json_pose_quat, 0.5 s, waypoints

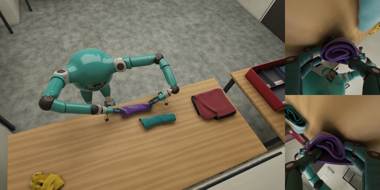R 452 121 840, 4 84 -55, -61 -41 -68, 45, tips 0 -32 146, 12 30 147, -12 30 147. L 465 370 840, -4 -84 -54, 56 -47 68, 44, tips 0 32 145, 12 -29 147, -12 -30 146. Base. Camera 1116 -74 2130, -48 27 -83, 37 92 8
{"right": {"position": [0.452, 0.121, 0.840], "rotation": [0.457, -0.829, 0.293, 0.135], "gripper": 0.045, "thumb": [0.000, -0.032, 0.146], "index": [0.012, 0.030, 0.147], "middle": [-0.012, 0.030, 0.147]}, "left": {"position": [0.465, 0.370, 0.840], "rotation": [0.451, 0.842, 0.249, -0.159], "gripper": 0.044, "thumb": [0.000, 0.032, 0.145], "index": [0.012, -0.029, 0.147], "middle": [-0.012, -0.030, 0.146]}, "base": [0.000, 0.000, 0.000]}

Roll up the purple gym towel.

{"right": {"position": [0.452, 0.116, 0.842], "gripper": 0.052, "thumb": [0.000, -0.035, 0.146], "index": [0.012, 0.035, 0.147], "middle": [-0.012, 0.033, 0.147]}, "left": {"position": [0.464, 0.376, 0.841], "rotation": [0.452, 0.842, 0.249, -0.159], "gripper": 0.054, "thumb": [0.000, 0.035, 0.145], "index": [0.012, -0.037, 0.147], "middle": [-0.012, -0.034, 0.146]}}
